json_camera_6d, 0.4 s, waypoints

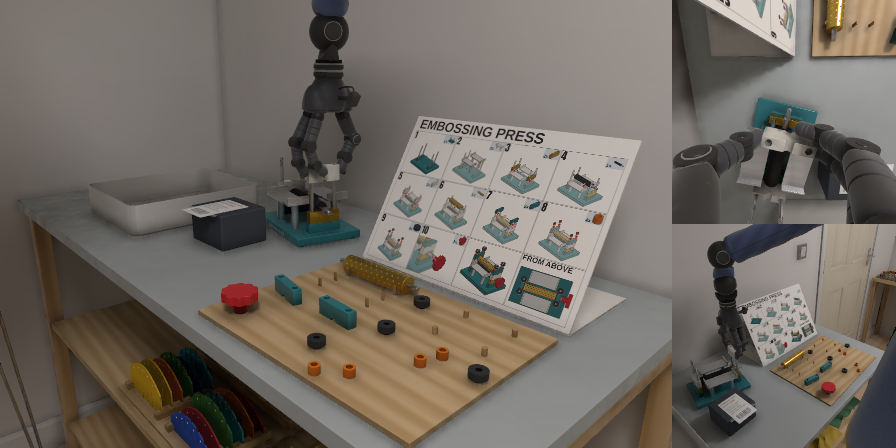R -18 -120 1165, -2 96 29, -78 17 -60, 50, tips 0 -37 176, 15 22 175, -15 48 179. Base. Camera 389, 0 -96 -29
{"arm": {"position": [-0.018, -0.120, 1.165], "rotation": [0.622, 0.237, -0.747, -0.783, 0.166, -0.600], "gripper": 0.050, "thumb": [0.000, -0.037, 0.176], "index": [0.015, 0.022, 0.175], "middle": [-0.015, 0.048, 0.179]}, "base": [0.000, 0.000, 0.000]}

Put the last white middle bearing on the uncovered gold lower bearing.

{"arm": {"position": [-0.018, -0.085, 1.175], "rotation": [0.622, 0.237, -0.747, -0.783, 0.167, -0.599], "gripper": 0.034, "thumb": [0.000, -0.020, 0.172], "index": [0.015, 0.022, 0.175], "middle": [-0.015, 0.017, 0.173]}, "base": [0.000, 0.000, 0.000]}
